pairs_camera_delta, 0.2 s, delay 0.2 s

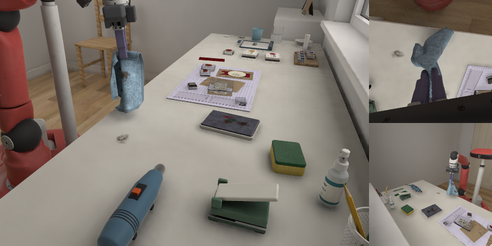R -162 -186 773, 6 88 47, -4 -46 89, 6. Camera 1134, 3 -88 -47

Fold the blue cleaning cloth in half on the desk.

position x=+29 y=+43 z=+0 rotation rx=+0.2 ry=-1.7 rz=+3.2 grip=+1
